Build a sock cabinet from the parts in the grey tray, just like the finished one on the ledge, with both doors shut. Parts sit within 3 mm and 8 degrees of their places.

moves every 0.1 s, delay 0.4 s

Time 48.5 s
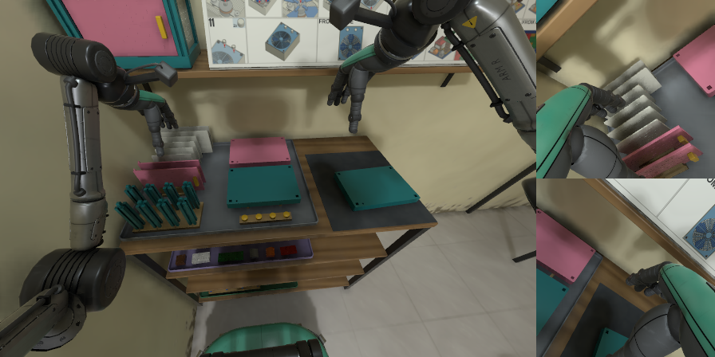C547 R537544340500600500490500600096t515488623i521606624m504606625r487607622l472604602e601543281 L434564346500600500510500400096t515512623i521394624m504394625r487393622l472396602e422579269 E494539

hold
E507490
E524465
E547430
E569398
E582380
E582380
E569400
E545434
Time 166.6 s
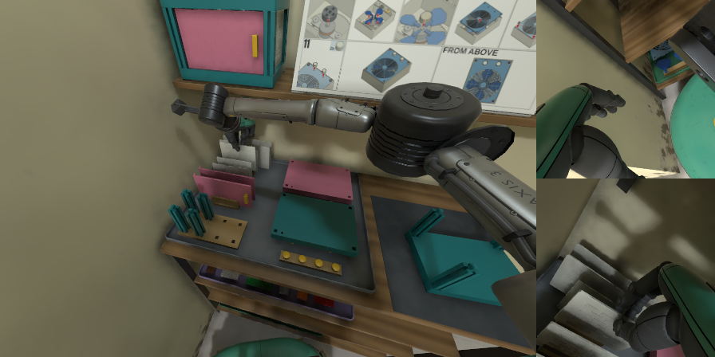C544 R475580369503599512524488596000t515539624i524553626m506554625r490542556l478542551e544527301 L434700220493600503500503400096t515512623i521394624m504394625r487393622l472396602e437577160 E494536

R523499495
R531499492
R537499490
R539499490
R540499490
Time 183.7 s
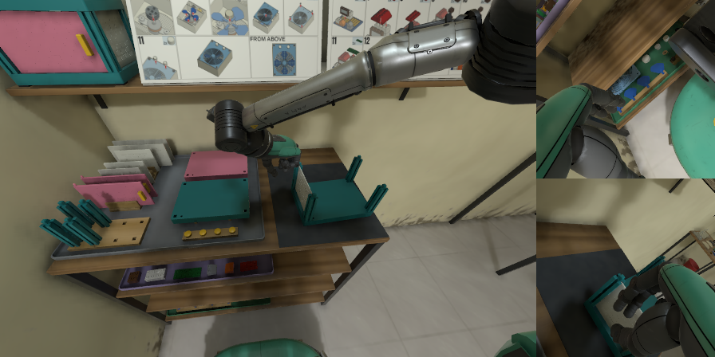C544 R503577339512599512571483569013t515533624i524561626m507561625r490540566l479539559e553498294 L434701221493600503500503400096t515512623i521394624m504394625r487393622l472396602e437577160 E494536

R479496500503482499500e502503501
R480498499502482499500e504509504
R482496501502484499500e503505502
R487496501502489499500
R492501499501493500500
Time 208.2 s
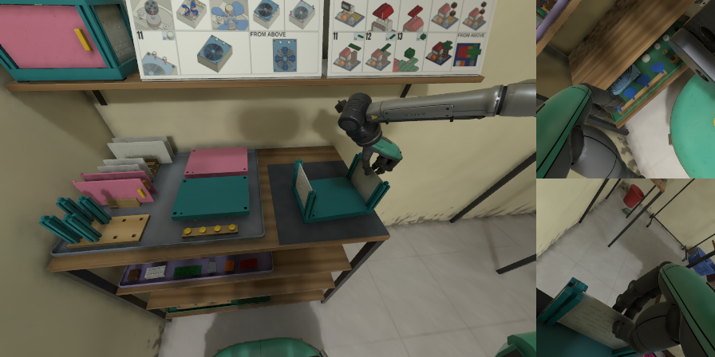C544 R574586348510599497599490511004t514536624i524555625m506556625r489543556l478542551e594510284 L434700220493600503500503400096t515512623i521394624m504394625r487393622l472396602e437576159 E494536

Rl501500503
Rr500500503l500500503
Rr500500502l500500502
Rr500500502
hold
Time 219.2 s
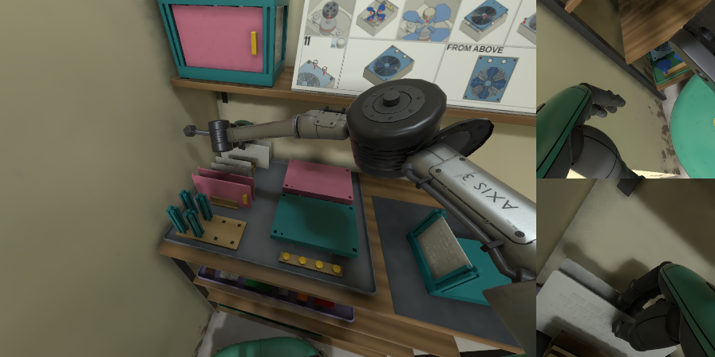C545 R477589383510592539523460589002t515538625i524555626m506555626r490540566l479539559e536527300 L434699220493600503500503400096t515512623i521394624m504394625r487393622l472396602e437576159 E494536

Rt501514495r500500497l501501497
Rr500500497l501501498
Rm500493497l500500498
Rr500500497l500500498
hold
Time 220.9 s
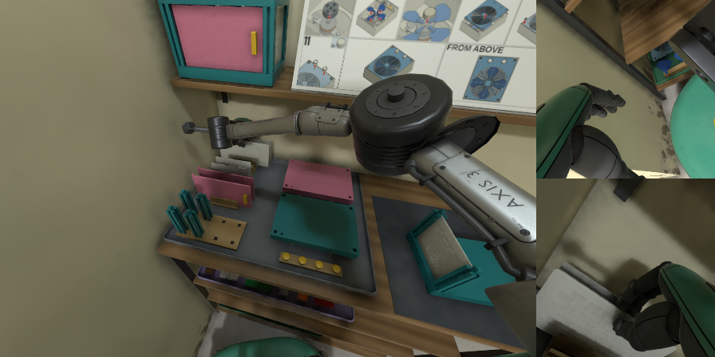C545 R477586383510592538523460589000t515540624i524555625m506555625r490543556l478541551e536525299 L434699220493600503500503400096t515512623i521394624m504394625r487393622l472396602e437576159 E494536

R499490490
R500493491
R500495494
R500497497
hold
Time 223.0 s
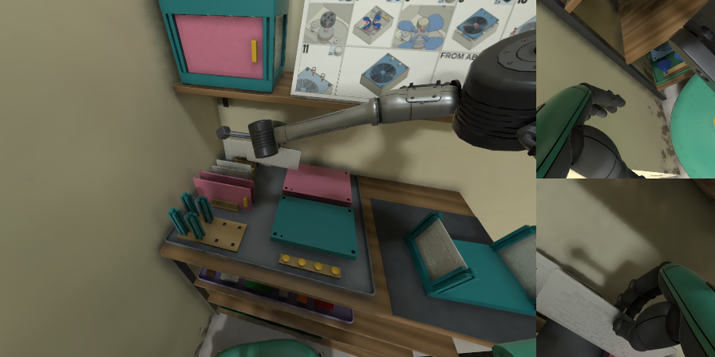C544 R506580368509592539523460589000t515540624i524554625m506554625r490543556l478541551e571512296 L434701221493600503500503400096t515512623i521394624m504394625r487393622l472396602e437578160 E494536

R514481457497493500500
R509478455495491500500
R507473456494490500500t502513495i498493497
R506470458493490500500
R505470463492491500500
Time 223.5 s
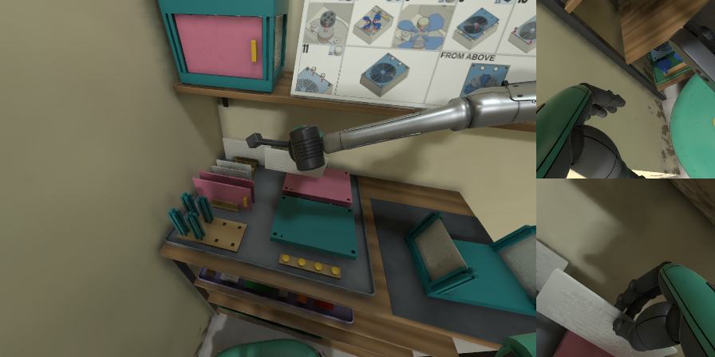C544 R521574349506593537516462591000t515540624i524554625m506554625r490543556l478541551e591508285 L434701221493600503500503400096t515512623i521394624m504394625r487393622l472396602e436578160 E494536

R504472469492492500500e521495472
R503479478494494500500e514496479
R502486486496496500500
R501492494
R500497499499499499500
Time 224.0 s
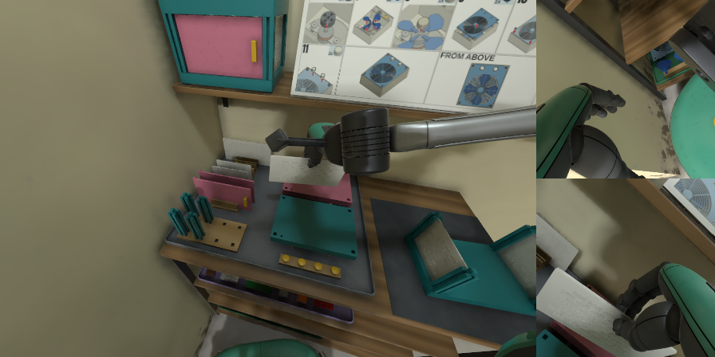C544 R523562330500596528502472596000t515539624i523554624m506554625r490543556l478541551e605505270 L434701221493600503500503400096t515512623i521394624m504394625r487393622l472396602e436578161 E494536

hold
hold
R500499500
Rt501513495i499494498m500495497 B498497497
B495491491
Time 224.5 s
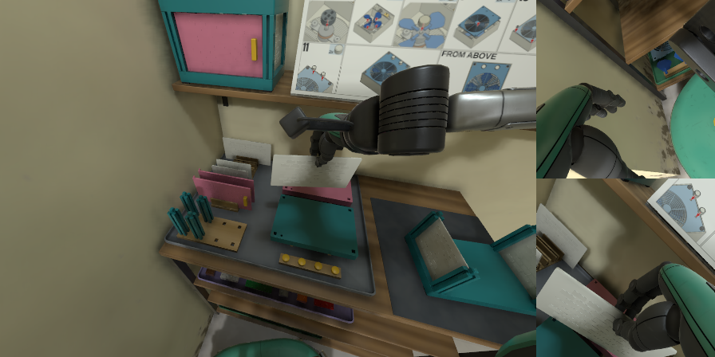C544 R524556324499597523497477597000t515540624i523554624m506554625r490543556l478541551e608504266 L434701221493600503500503400096t515512623i521394624m504394625r487393622l472396602e437577160 E494536

B491483484
R504499498500500501500 B486477478
B482471472
R502499498 B479466467
B477462463
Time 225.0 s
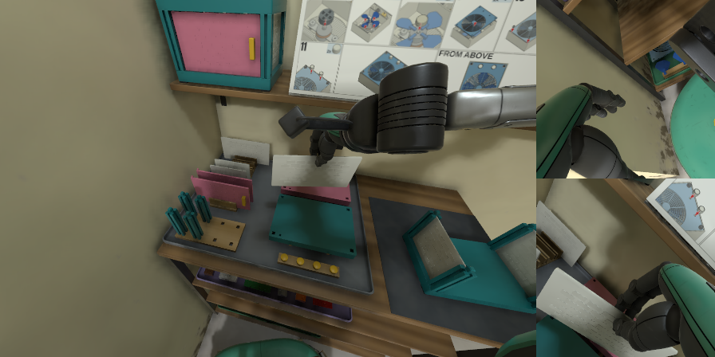C544 R524556324500597523497477597000t515540624i523554625m506554625r490543556l478541551e610504265 L435701221494600503500503400096t515512623i521394624m504394625r487393622l472396602e438577160 E494536

B475460461
B474458459
B474457458
B474457459
B475459461
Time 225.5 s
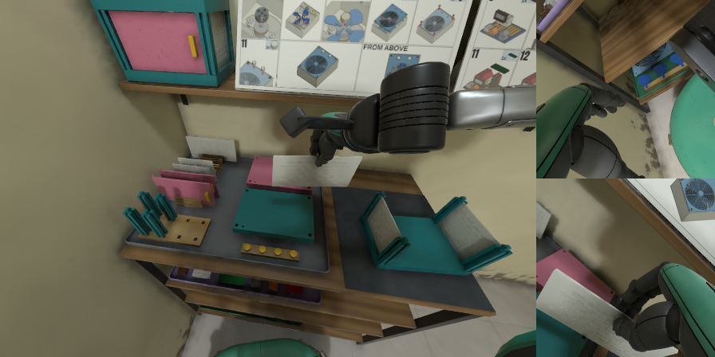C544 R524556324499597523497477597000t515540624i523554625m506554625r490543556l478541551e611504263 L434701221493600503500503400096t515512623i521394624m504394625r487393622l472396602e438577160 E494536

B477463464
B480467468
B484472473
B487478479
B491485485
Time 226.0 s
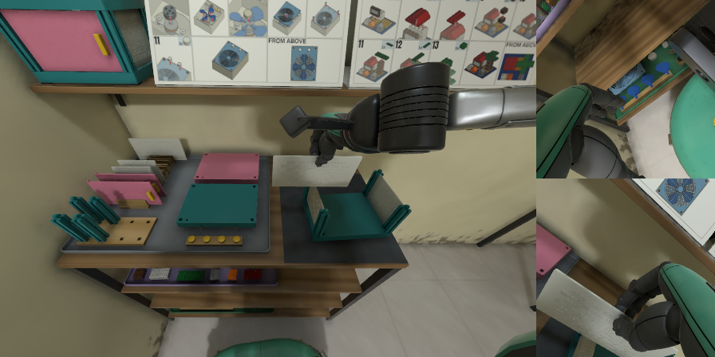C544 R524556324499597523497477597000t515540624i523554625m506554625r490543556l478541551e610505264 L434701221493600503500503400096t515512623i521394624m504394625r487393622l472396602e437577160 E494536

B495492492
hold
hold
R498500501
Rm499496499
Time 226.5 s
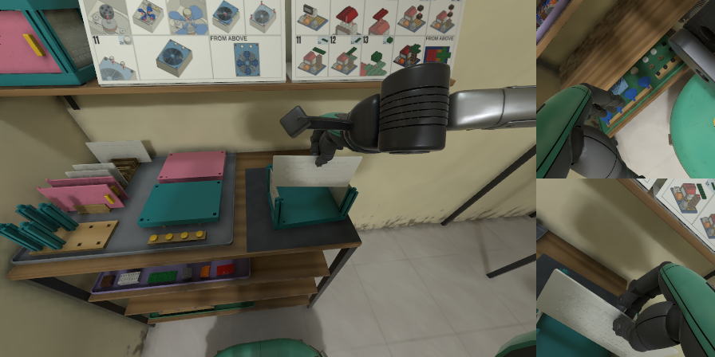C544 R524556324499597523497477597000t515540624i523554625m506554625r490543556l478541551e607505267 L433701221493600503500503400096t515512623i521394624m504394625r487393622l472396602e436577161 E494536

hold
hold
Rm500494498
hold
hold
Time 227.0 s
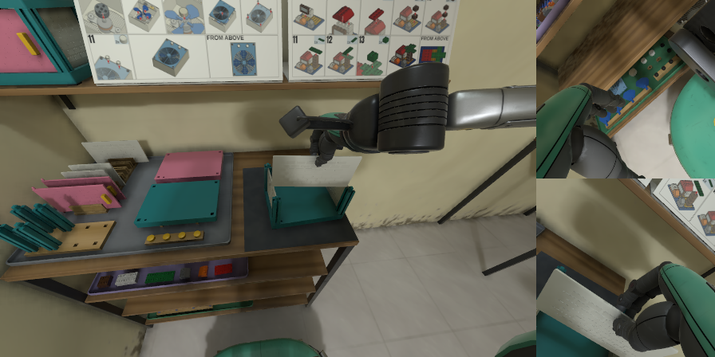C544 R524556324499597523497477597000t515540624i523554625m506554625r490543556l478541551e608504266 L434701221493600503500503400096t515512623i521394624m504394625r487393622l472396602e436577160 E494536

hold
R500500504500499500500
R499500511499498499500
R499500521499497499500
R498500528499495499500
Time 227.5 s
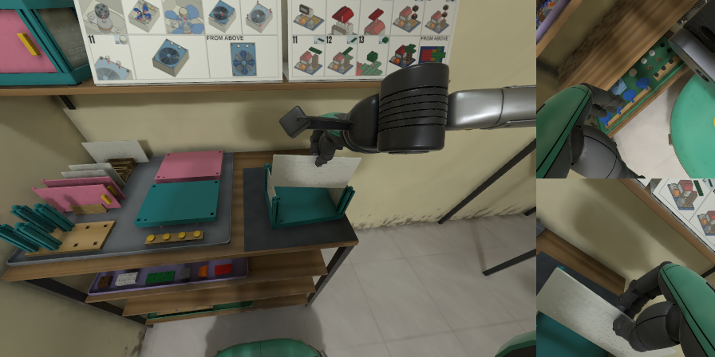C544 R524556324499597523497477597000t515540624i523554625m506554626r490543556l478541551e608504266 L434701221493600503500503400096t515512623i521394624m504394625r487393622l472396602e437577160 E494536

R498501533498494499500
R499501534498494498500
R499500535499494498500e491497510
R498500534499494499500e490496510
R498501530499495499500
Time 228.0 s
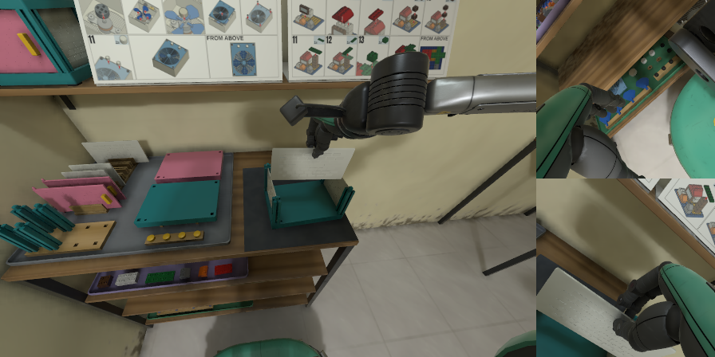C544 R523557335499598521490480597000t515540624i523554625m506554626r490543556l478541551e606505269 L434701221493600503500503400096t515512623i521394624m504394625r487393622l472396602e437577160 E494536

R499503525499497499500
R499503520500498500500
R499503515
R500502509
R500501506
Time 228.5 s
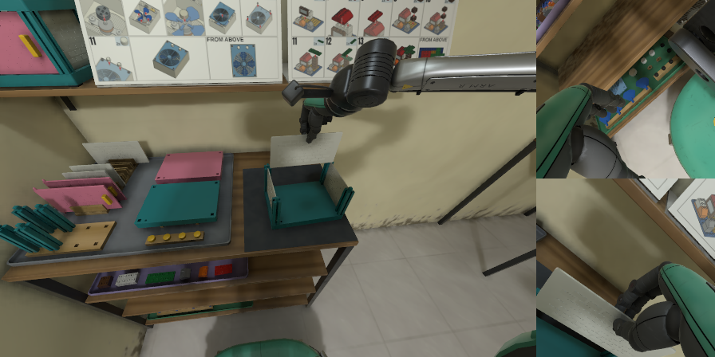C544 R523558351501598517481483597000t515540624i523554625m506554626r490543556l478541551e601504275 L434701221493600503500503400096t515512623i521394624m504394625r487393622l472396602e437578160 E494536

hold
hold
hold
hold
hold
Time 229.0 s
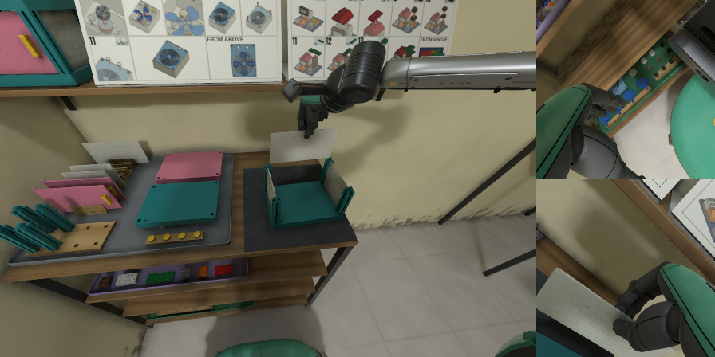C544 R523560356500598518480483596000t515540624i523554625m506554626r490543556l478541551e599505277 L434701221493600503500503400096t515512623i521394624m504394625r487393622l472396602e437578160 E494536

hold
R501499499
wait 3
R500500501
R499501501500501499500
R498502501t500513496m500494497
R498503501
R499504500
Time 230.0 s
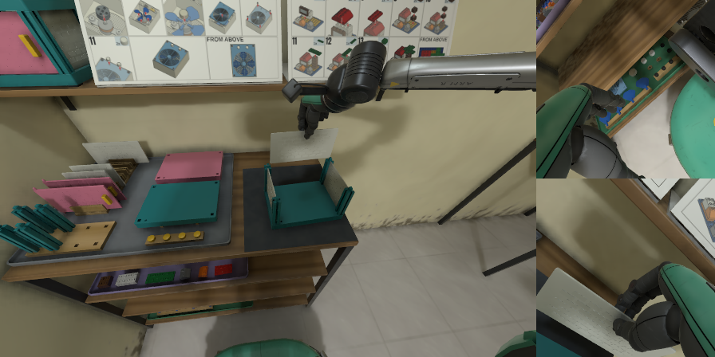C544 R523559356500598518480482596000t515540624i523554625m506554626r490543556l478541551e599505277 L434701221493600503500503400096t515512623i521394624m504394625r487393622l472396602e437578160 E494536

R500505500
R500504500
R500504500
R500504500
R501505499
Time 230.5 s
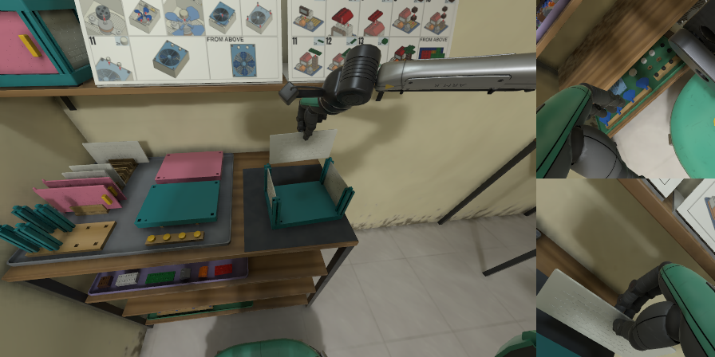C544 R522561356501598518481483597000t515540624i523554625m507554626r490543556l478541551e598505278 L434701221493600503500503400096t515512623i521394624m504394625r487393622l472396602e437578160 E494536

R501505499
R500499500
hold
hold
R500500500
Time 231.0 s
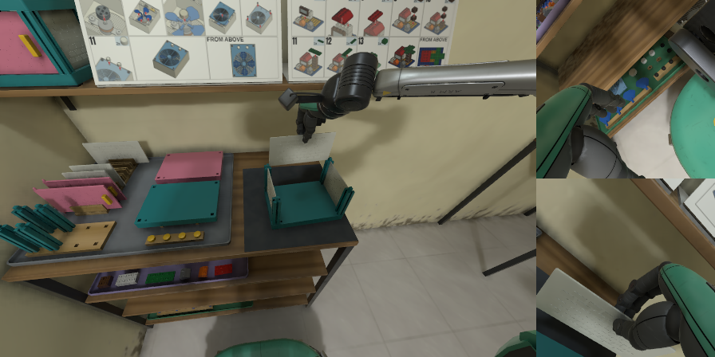C544 R522563357501598518481482597000t515540624i523554625m507554625r490543556l478541551e598506278 L434701221493600503500503400096t515512623i521394624m504394625r487393622l472396602e437578161 E494536

hold
hold
R500498500
R500498500499500500500
R501498500497500499500t501513495i499495498m499494496
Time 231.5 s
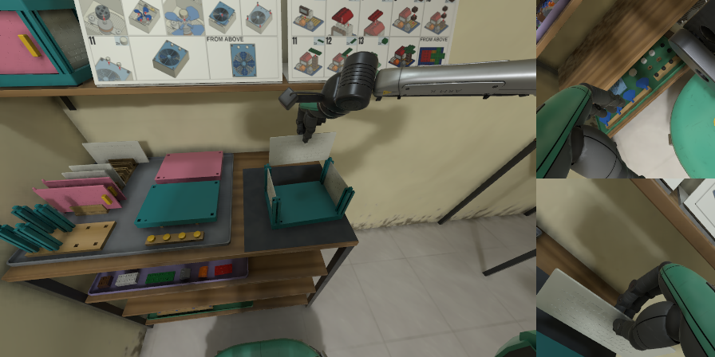C544 R522563356501598518481483597000t515540624i523554625m507554625r490543556l478541551e598506278 L434701221493600503500503400096t515512623i521394624m504394625r487393622l472396602e437578160 E494536

R501499500496500499500
R500499500497500499500
hold
hold
hold
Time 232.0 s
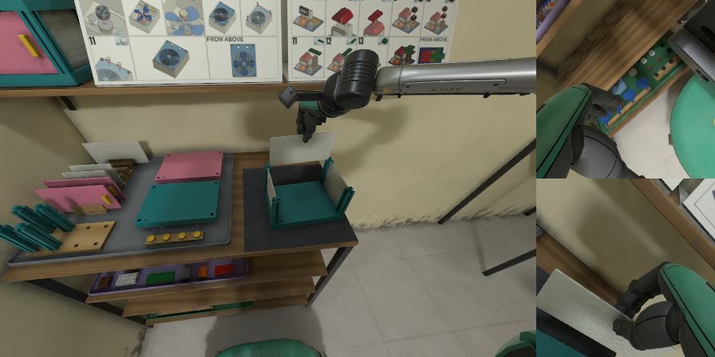C544 R523562356502599515481485597000t515540624i523554625m507554625r490543556l478541551e598505279 L434701221493600503500503400096t515512623i521394624m504394625r487393622l472396602e437578160 E494536

R500499500
R498499500
R498500501499500501500
R501502502498500503500
R503503502498500504500
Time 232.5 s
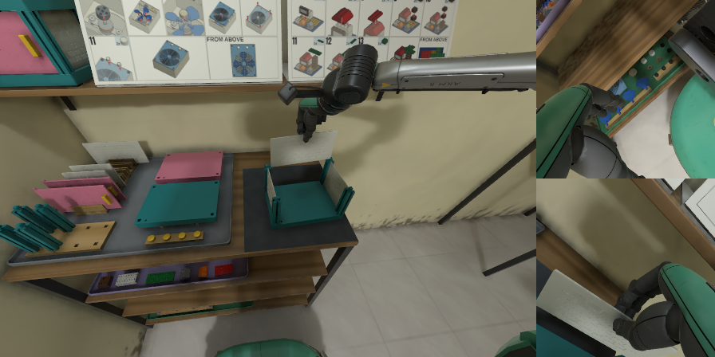C544 R523562356502599513481487597000t515540624i523554625m507554625r490543556l478541551e597505279 L434701221493600503500503400096t515512623i521394624m504394625r487393622l472396602e437578160 E494536

R502504500
R501504500
R500504500
R500503500
hold
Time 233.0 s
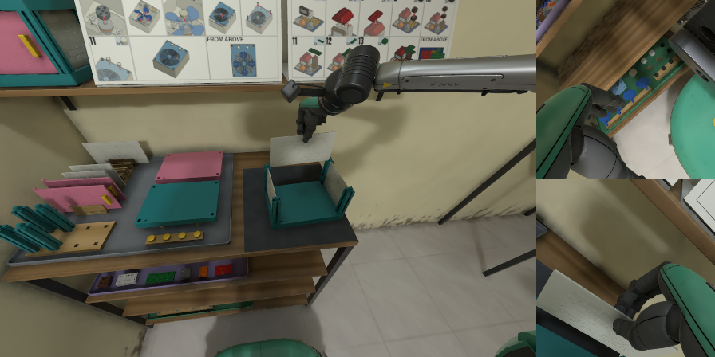C544 R523564357498599511481489598000t515540624i523554625m507554625r490543556l478541551e598506279 L434701221493600503500503400096t515512623i521394624m504394625r487393622l472396602e436578160 E494536

hold
hold
R499500500
R499502500
R499503499
R500505499499500500500
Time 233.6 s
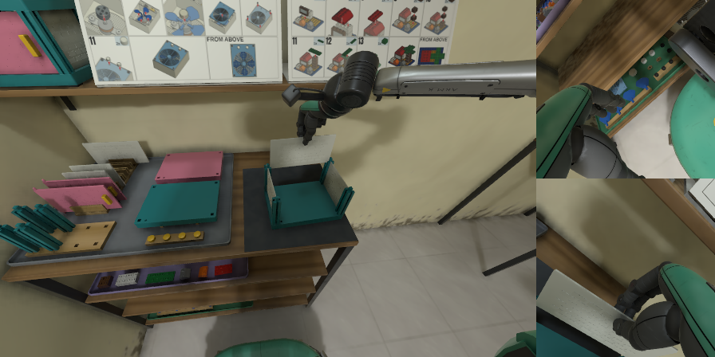C544 R523565357498599511481489598000t515540624i523554625m507554625r490543556l478541551e598507279 L434701221493600503500503400096t515512623i521394624m504394625r487393622l472396602e436578160 E494536

R500505500
R500505500
R500505500t502513495m499494497
R500505500
R500505500
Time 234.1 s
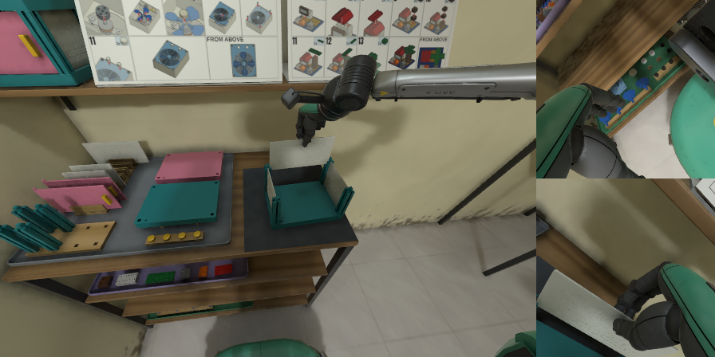C544 R523567357498599510481490598000t515540624i523554625m507554625r490543556l478541551e598507280 L434701221493600503500503400096t515512623i521394624m504394625r487393622l472396602e436578160 E494536

R500505499
R500506499
R500506500
R500506500
R500505500
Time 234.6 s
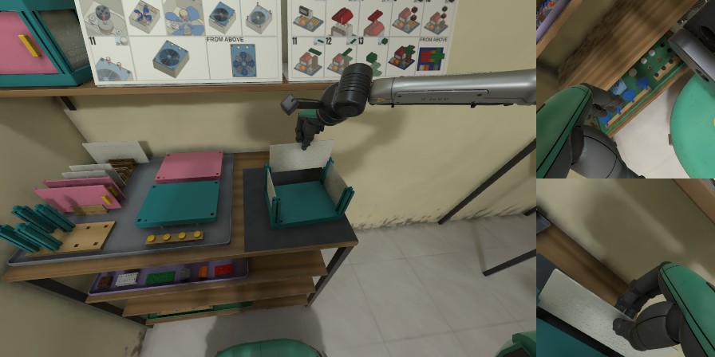C544 R523570357498599510481490598000t515540624i523554625m507554625r490543556l478541551e598508280 L434701221493600503500503400096t515512623i521394624m504394625r487393622l472396602e437578160 E494536

R500505500
R500505500
R500506500
R500506500
R500506500
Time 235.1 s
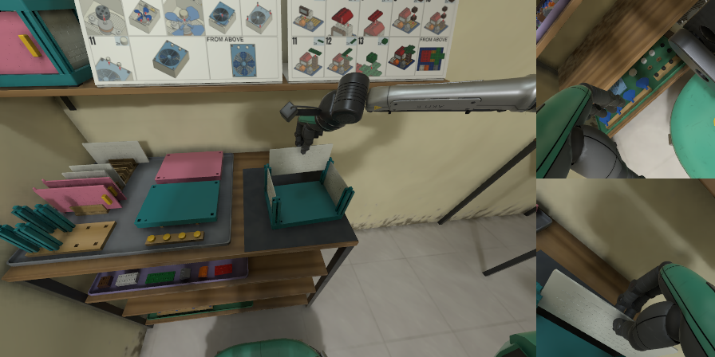C544 R523573357498599510481490598000t515540624i523554625m507554625r490543556l478541551e598510281 L434701221493600503500503400096t515512623i521394624m504394625r487393622l472396602e437578160 E494536

R500505500
R500505499
R500506499
R500506500
R500506500
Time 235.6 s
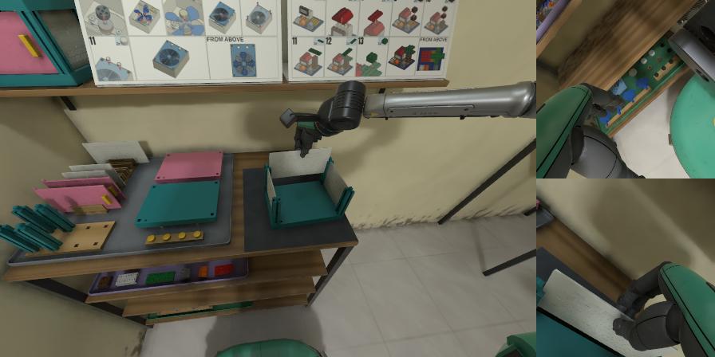C544 R523576357498599510481490598000t515540624i523554625m507554625r490543556l478541551e598511281 L434701221493600503500503400096t515512623i521394624m504394625r487393622l472396602e437578160 E494536

R500505500
R500505500e499500501
R500505500e499500501
R500505500e499500501
R500505500e499501501
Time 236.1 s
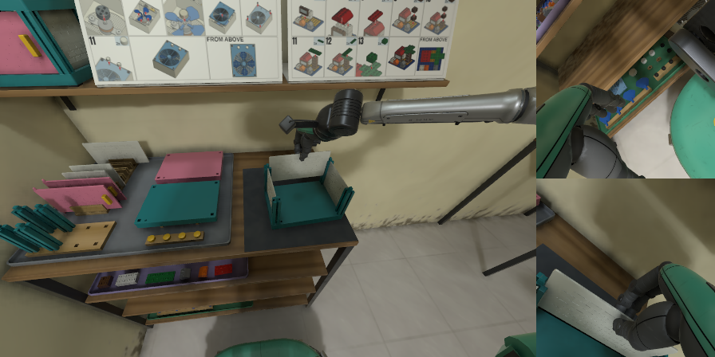C544 R522579356498599510481490598000t515540624i523554625m507554625r490543556l478541551e597512282 L434701221493600503500503400096t515512623i521394624m504394625r487393622l472396602e437578160 E494536

R500505500e500500500
R500506499
R500505499
R500505500
R500505500
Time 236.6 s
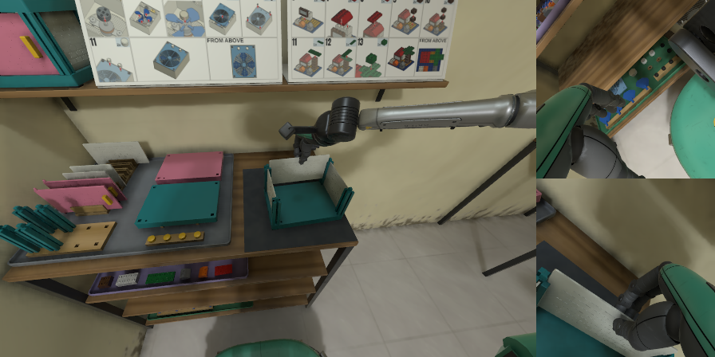C544 R523582356498599510481490598000t515540624i523554625m507554625r490543556l478541551e597512282 L434701221493600503500503400096t515512623i521394624m504394625r487393622l472396602e437577160 E494536

R500505500
R500505500
R500506500i499494498m499495498
R500506499
R500506499
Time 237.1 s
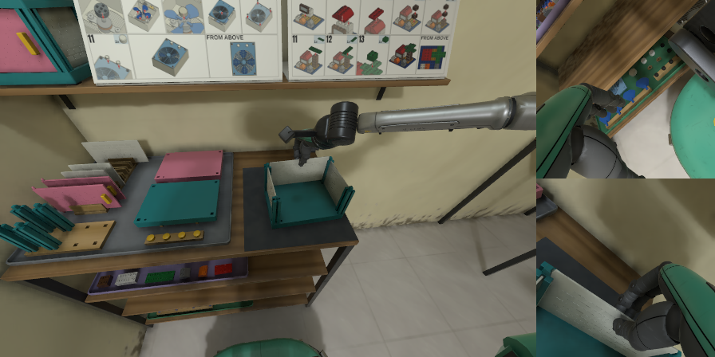C544 R523585356498599510481490598000t515540624i523554625m507554625r490543556l478541551e597513283 L434700221493600503500503400096t515512623i521394624m504394625r487393622l472396602e437577160 E494536

R500506499
R500504500
R500499500
hold
hold
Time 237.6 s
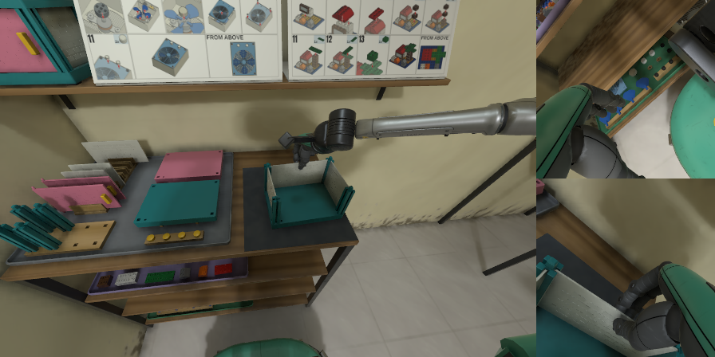C544 R523587356498599511481489598000t515540624i523554625m506554625r490543556l478541551e596514283 L434700221493600503500503400096t515512623i521394624m504394625r487393622l472396602e437577160 E494536

hold
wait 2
R500500500t501508497i499496498m500496498
Rt500502500i500499500m500499500
Rt500499500i500501500m500501500
Rt500499500i500502500m500502500
